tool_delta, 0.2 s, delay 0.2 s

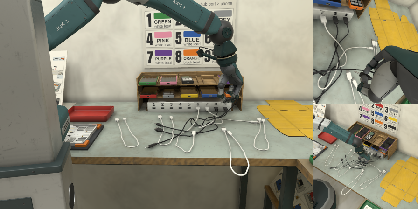R 229 255 850, -27 94 -22, 83 34 44, 0, tips 18 36 106, 19 55 108, 7 45 63. Base. Camera 1178, -1 29 96, 100 3 0

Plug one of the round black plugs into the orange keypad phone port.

R512525493486516522500t503520487i504481486m500500500 B500500500
